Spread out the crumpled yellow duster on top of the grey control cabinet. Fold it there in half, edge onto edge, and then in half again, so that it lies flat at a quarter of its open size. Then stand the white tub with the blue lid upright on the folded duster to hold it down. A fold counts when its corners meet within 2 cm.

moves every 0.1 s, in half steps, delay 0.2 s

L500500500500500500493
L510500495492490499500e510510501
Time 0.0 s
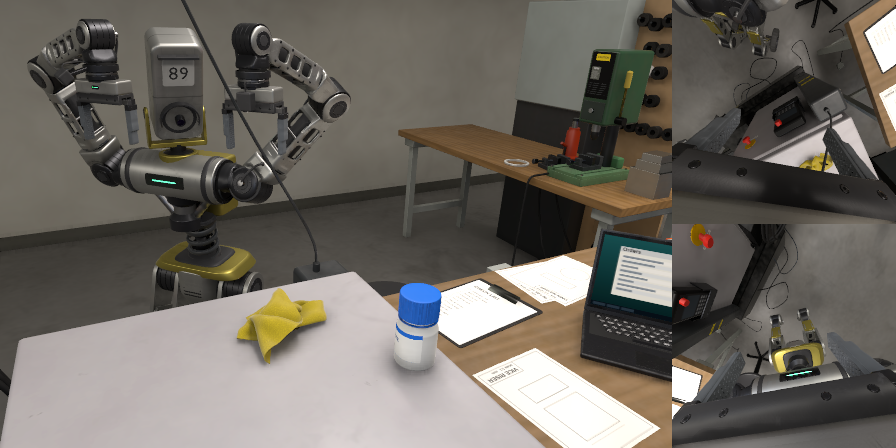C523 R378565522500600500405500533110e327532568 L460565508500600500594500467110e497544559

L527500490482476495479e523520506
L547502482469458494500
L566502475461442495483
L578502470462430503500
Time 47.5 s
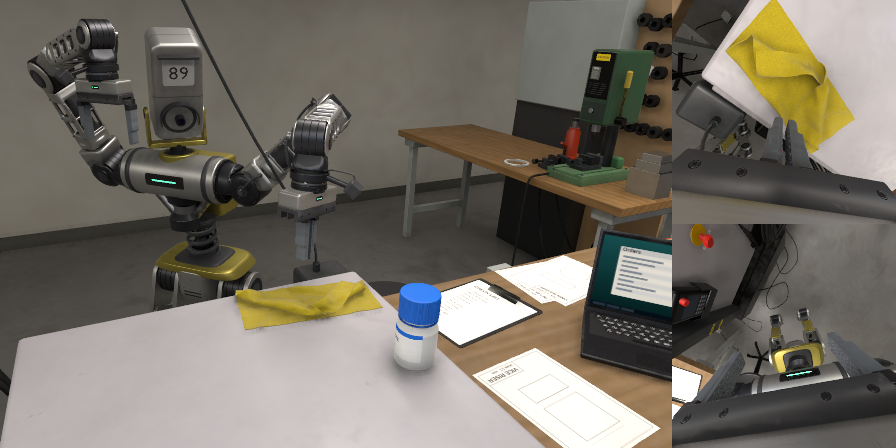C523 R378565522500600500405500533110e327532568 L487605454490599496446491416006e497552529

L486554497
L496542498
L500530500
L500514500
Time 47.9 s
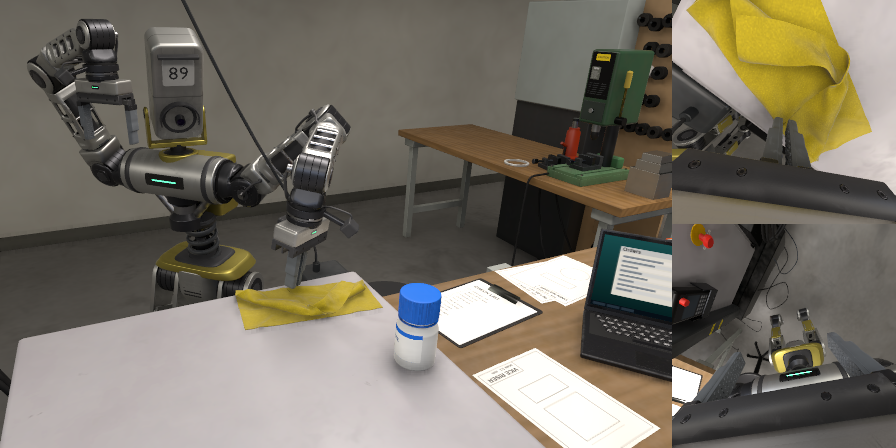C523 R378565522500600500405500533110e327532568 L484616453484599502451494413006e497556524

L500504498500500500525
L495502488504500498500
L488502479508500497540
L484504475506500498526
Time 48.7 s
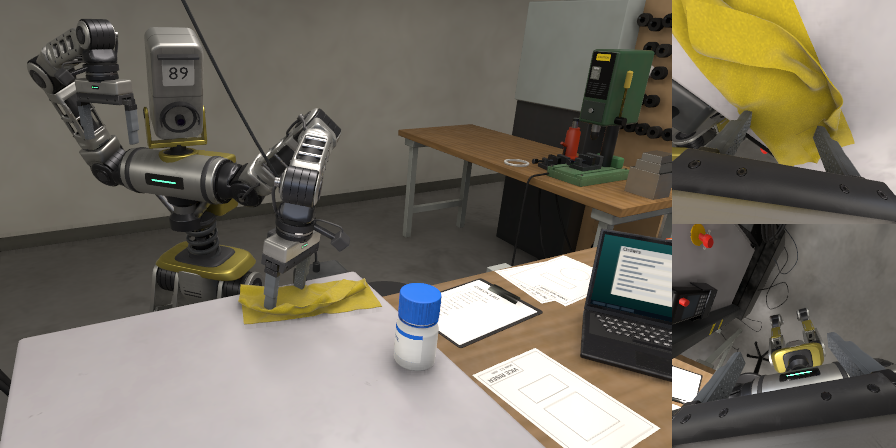C523 R378565522500600500405500533110e327532567 L480618447486599507451499413083e491557515

L486502475500500500500
L488498477
L488496479
L486496477
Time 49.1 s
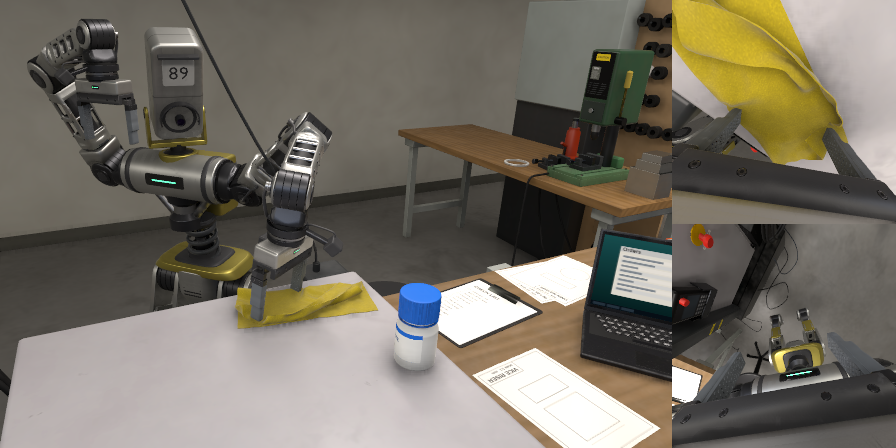C523 R378565522500600500405500533110e327532567 L477618441486599507451499413109e486558510

L484492471
L486476473
L495460484498500500469
L519446513490500499500e523482530
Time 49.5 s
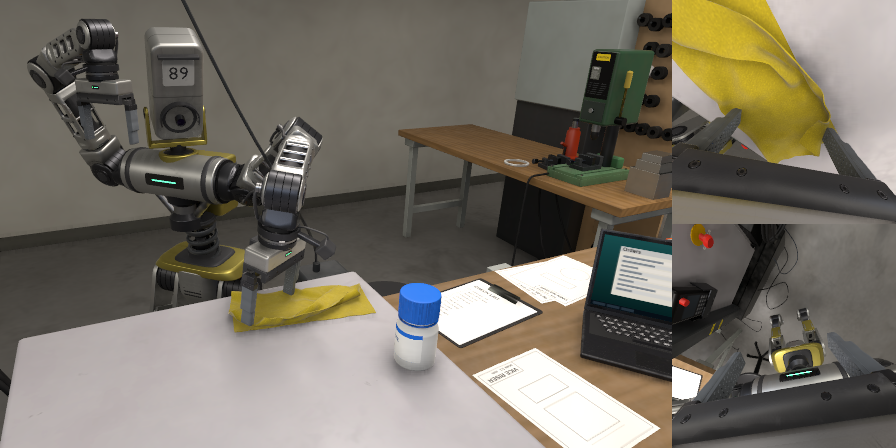C523 R378565522500600500405500533110e327532567 L474615437486599507451499413109e481559505

L543442541482498495460
L559440557474498496468
L559444559472498496479
L548456548471498494500
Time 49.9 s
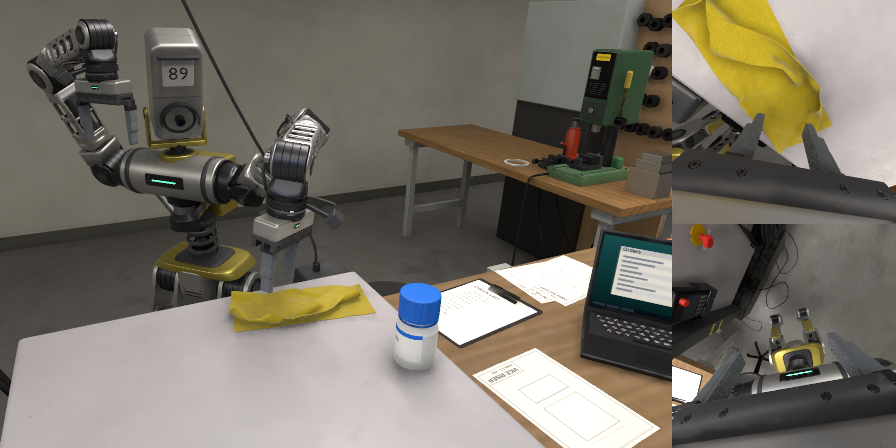C523 R378564522500600500405500533110e327532567 L482603443488599494452489413046e490554518

L535468535475498494500
L518482519
L506494505496500498500
hold
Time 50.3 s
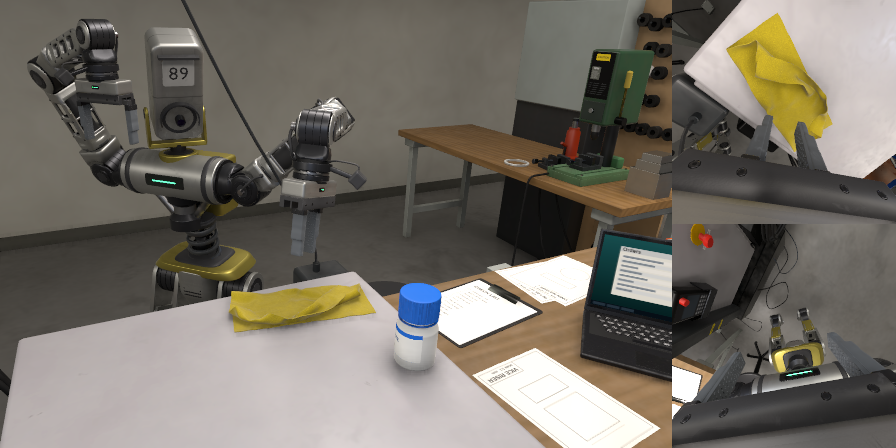C523 R378564522500600500405500533110e327532567 L489596451491597477453476415030e500552535

hold
L518510497508484501503
L536520493516466501506
L549530488520454500500
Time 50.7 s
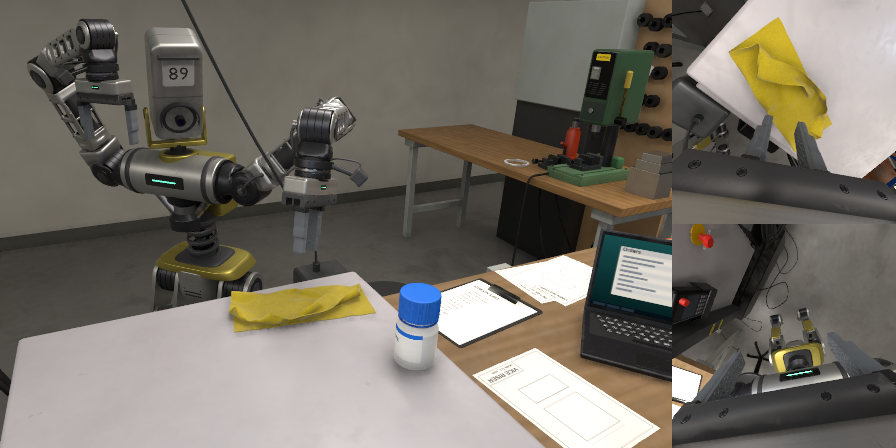C523 R378564522500600500405500533110e327532567 L491597451492597478456477413031e500552534

L555534488520448500504
L559536487520444500500
L561536487520442498504
L559540485518444499500
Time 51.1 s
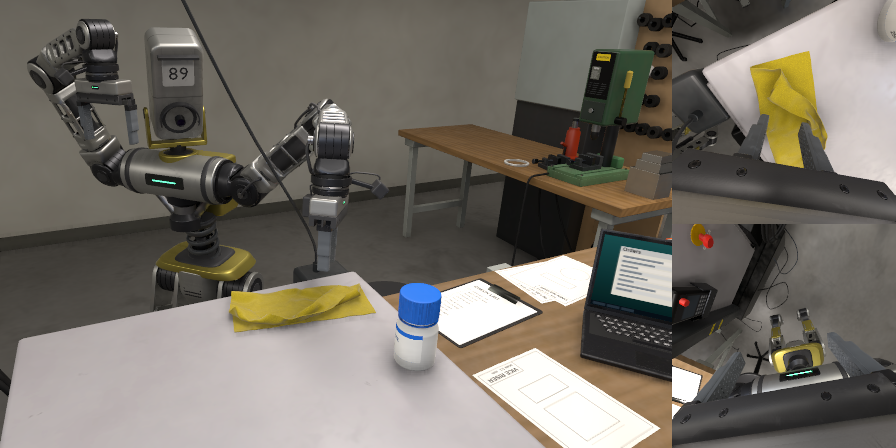C523 R378565522500600500405500533110e327532568 L503604448497600492492492401040e495553524

L553544488514448499500
L534548493508468499500
L516548497
L504538500
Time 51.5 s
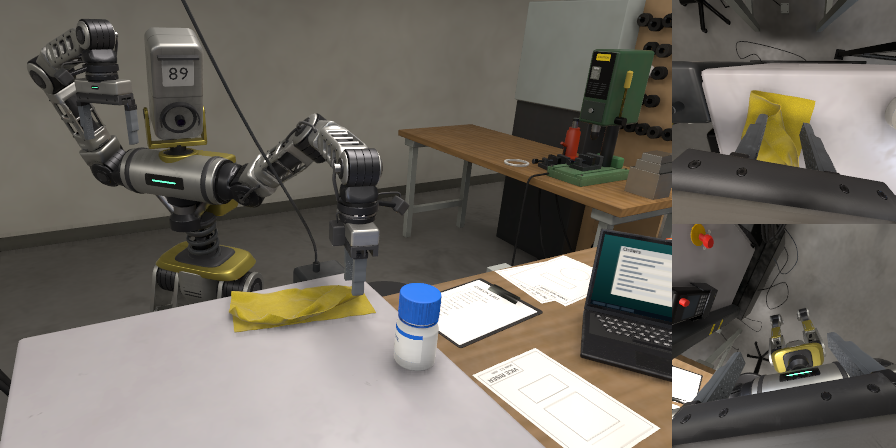C523 R378565522500600500405500533110e327532568 L513614446499600502527503404044e492560514

L502526500498500498500
L508512503
L517504509
L521506510
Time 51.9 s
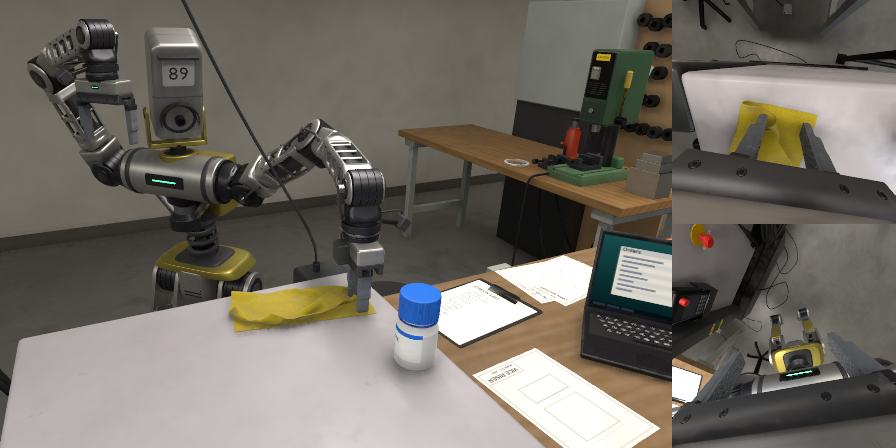C523 R378564522500600500405500533110e327532567 L514618446500600501528501404044e494561514

L521504512502500500518
L513504515
L501504518500500500526
L496504522
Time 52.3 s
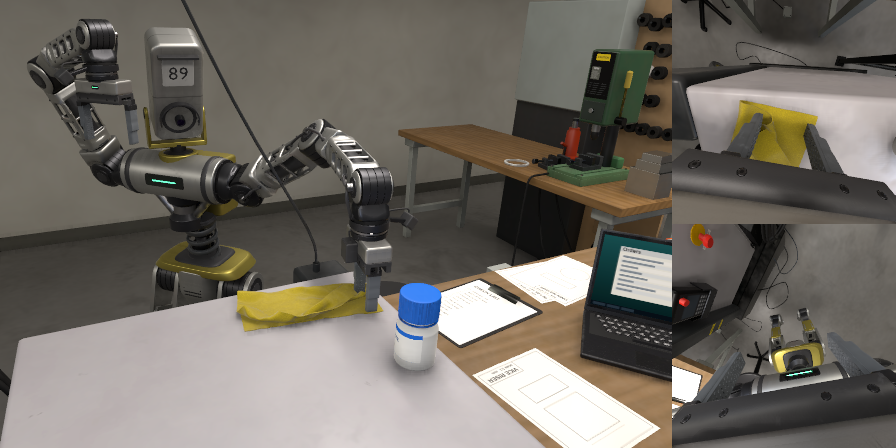C523 R378565522500600500405500533110e327532567 L518618448500600502528502404062e496562516

L496506522500502500519
L496506522
L494502521500500500500
L495486512
